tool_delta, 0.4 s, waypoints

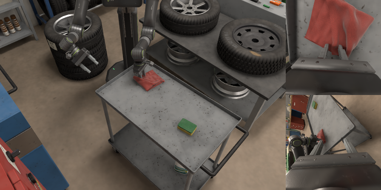R -347 1053 1155, 71 62 -34, -70 68 -22, 70. L -36 1195 1210, 11 99 5, -51 10 -85, 33. Camera 2001, -2 76 66, 100 3 0

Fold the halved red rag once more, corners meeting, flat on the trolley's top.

R500500500 L500500502
